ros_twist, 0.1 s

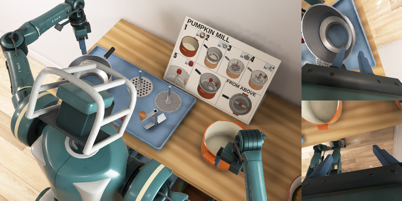R 288 -381 226, 0 0 -100, 0 -100 0, 110. L 487 416 126, -17 -22 -96, 59 76 -28, 36. Base. Camera -339 -432 1393, 50 30 -82, 56 -83 3

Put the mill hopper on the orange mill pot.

right_twist: {linear: {x: 0.000, y: 0.000, z: 0.000}, angular: {x: 0.00, y: 0.00, z: 0.00}}
right_gripper: {position: 0.110}
left_twist: {linear: {x: -0.013, y: -0.019, z: -0.056}, angular: {x: 0.00, y: 0.00, z: 0.00}}
left_gripper: {position: 0.035}
cmd_vel: {linear: {x: 0.000, y: 0.000}, angular: {z: 0.00}}
